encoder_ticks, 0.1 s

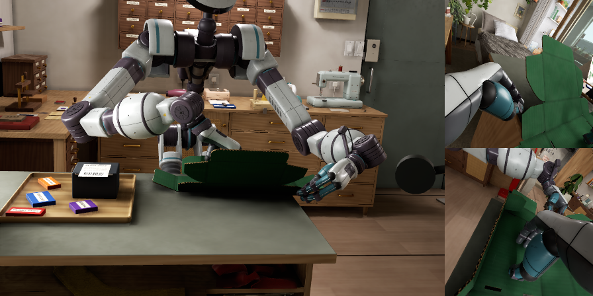R joints 76 38 -50 103 74 -69 -20, 715 -64 885, 1 4 -100, 38 93 4, 55, tips 22 21 153, 30 96 155, 6 96 154. L joints 73 19 -17 60 83 -73 1, 900 118 894, -29 -78 -56, -94 34 0, 0, tips 20 -55 151, 27 -66 154, 6 -61 153. Torso joints 435. Base. Camera 2173 -510 1361, -93 27 -24, 27 96 6
2913,2486,1483,3216,2890,1261,1821,55,22,21,153,30,96,155,6,96,154,2878,2266,1857,2734,2991,1221,2064,0,20,-55,151,27,-66,154,6,-61,153,435,0,0,2048

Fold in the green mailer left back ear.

2901,2488,1486,3213,2892,1277,1809,61,21,14,154,30,96,155,6,96,154,2810,2291,1865,2872,2965,1249,2157,0,26,-84,137,29,-44,143,7,-53,148,434,0,0,2048
